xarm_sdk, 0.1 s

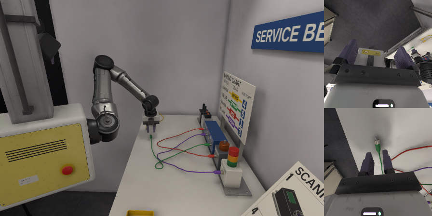R 171 -506 922, 12 -5 -99, -37 -93 0, 25. L 448 -9 1310, 0 0 -100, 0 -100 0, 94. Base. Camera -691 -115 1401, 83 -45 -34, -48 -88 0
right.set_servo_cartesian([171.5, -505.7, 921.7, -179.8, -7.7, -21.5])
right.set_gripper_position(223)
left.set_servo_cartesian([448.3, -9.4, 1309.9, -180.0, 0.0, 0.0])
left.set_gripper_position(850)
base.move(0.0, 0.0, 0.0)

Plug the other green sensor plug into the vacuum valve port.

right.set_servo_cartesian([171.4, -505.7, 920.8, -179.8, -7.7, -21.7])
left.set_servo_cartesian([448.0, -9.5, 1310.2, -180.0, 0.0, 0.0])
base.move(-0.1, 0.1, 0.0)
